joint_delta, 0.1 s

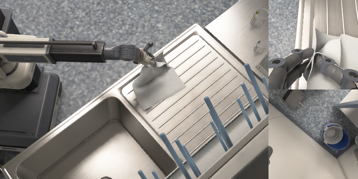R joints -18 109 225 0 -109 -72, 629 23 1023, 0 0 -100, 0 100 0, 126, tips 0 -75 146, 12 74 147, -12 74 147. L joints 88 100 210 -24 -75 138, -16 894 963, -37 42 -83, 72 70 3, 0, tips 0 10 147, 12 -6 147, -12 -8 147. Torso joints 548. Camera 808 888 2418, -41 -4 -91, -9 100 0

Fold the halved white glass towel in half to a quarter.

L515483482514529497501t500490496i500507497m500507497
